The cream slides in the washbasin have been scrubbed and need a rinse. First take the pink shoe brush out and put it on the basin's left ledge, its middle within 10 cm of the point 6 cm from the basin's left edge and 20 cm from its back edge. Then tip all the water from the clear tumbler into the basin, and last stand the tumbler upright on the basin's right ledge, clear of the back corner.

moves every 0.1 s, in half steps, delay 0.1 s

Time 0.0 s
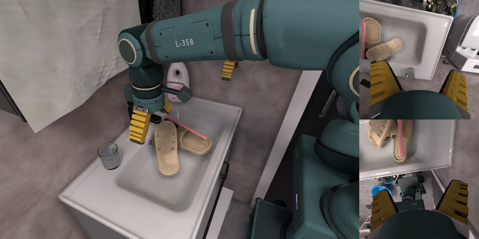C538 R547583428500600500543500590087e626506415 L480578343501600500457500410087e548515296

hold
L502508506
L508518516500502500494
L513530529
L518542542500504500494
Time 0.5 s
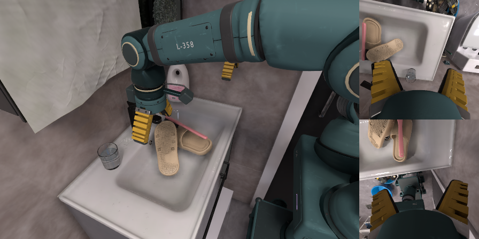C538 R547583428500600500543500590087e626506415 L481580345501600500456500410081e548515296

L519550553500506500500
L519552557500506500494
L522556558500506500500
L524554559500506500494
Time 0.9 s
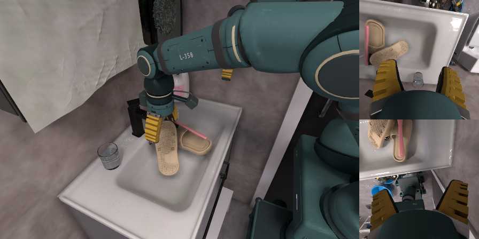C538 R547583428500600500543500590087e626506415 L485591357501600500453500412072e546517302

L525554561500506500500
L524552564501506502494
L522552564501504502500
L522550564502504499494
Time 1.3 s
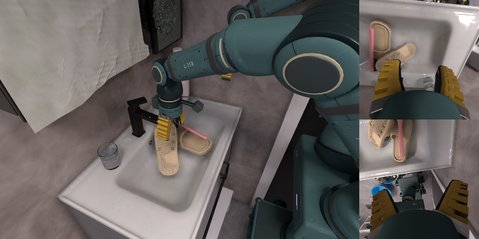C538 R547583428500600500543500590087e626506415 L490603370500600500449500414064e543521311

L522548564502506499500
L525546568500506500496
L526542569500506500500
L526536571501506502495
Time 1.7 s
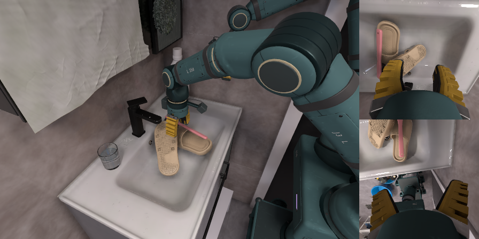C538 R547583428500600500543500590087e626506415 L496614385501600499445500416057e540527322

L527536573
L527534573500504500496
L527534573502506499500
L527536573502506499496
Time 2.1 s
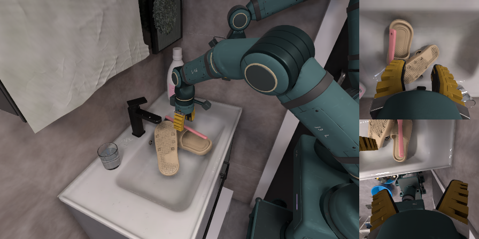C538 R547583428500600500543500590087e626506415 L502621400501600499442500418051e540534334

L524540570500506500500
L521544569501506502497
L519550561
L514552550500504500500
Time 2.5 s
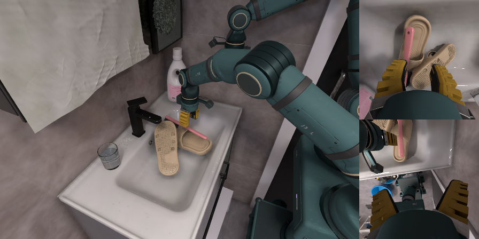C538 R547583428500600500543500590087e626506415 L507631416500600500439500421047e541544346

L509548537
L509538529
L506524517503502501500
hold
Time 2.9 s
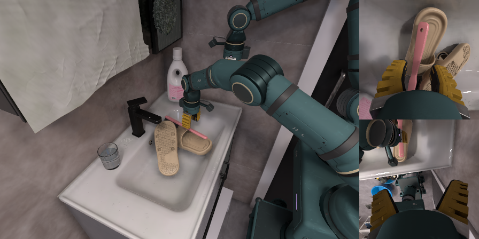C538 R547583428500600500543500590087e626506415 L509640423501600499438500422047e542554355

L500500500
hold
L500500500500500500503
L500506500
L502514499500500500496
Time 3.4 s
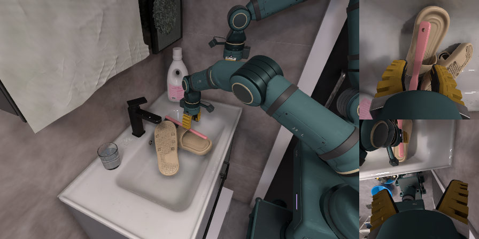C538 R547583428500600500543500590087e626506415 L510640424500600500437500422047e543554355

L502526499
L502534499
L502538499
L504538499
